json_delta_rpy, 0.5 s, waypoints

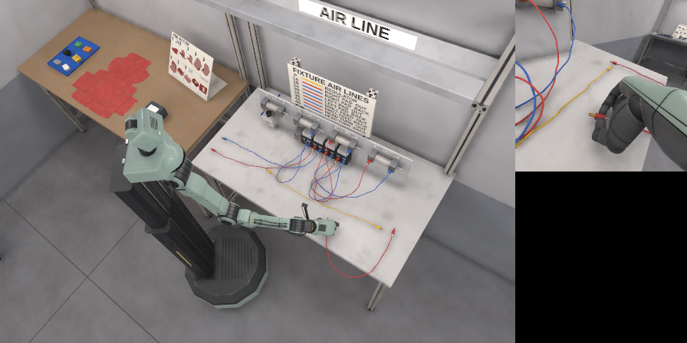R 706 -59 15, 13 42 -90, 96 -29 0, 1, tips 22 40 129, 25 67 131, 8 54 76, -13 51 68. Base. Camera 609 -826 1925, -12 50 -86, 99 -2 -15

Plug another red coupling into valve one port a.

{"arm": {"position": {"x": -0.3, "y": 0.1, "z": 6.1}, "rotation": {"roll": 0.1, "pitch": 0.1, "yaw": 0.0}, "grip": 0.00, "thumb": {"thumb_x": 0.6, "thumb_y": 5.3, "thumb_z": -2.3}, "index": {"index_x": 0.9, "index_y": -5.3, "index_z": -2.6}, "middle": {"middle_x": 0.0, "middle_y": -0.4, "middle_z": 0.2}, "ring": {"ring_x": 0.0, "ring_y": 0.0, "ring_z": -0.1}}, "base": {"forward": 0.3, "left": 0.0, "turn_left": 0.0}}
